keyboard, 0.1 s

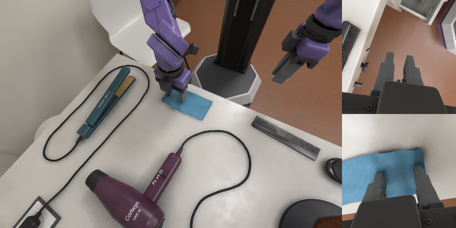R -39 466 303, -1 100 0, -84 0 54, 44. L 259 399 303, -20 98 -8, 28 14 95, 18. Camera 1241, -10 89 44, 99 12 0

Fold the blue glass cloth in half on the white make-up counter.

R> d1 w1 x4
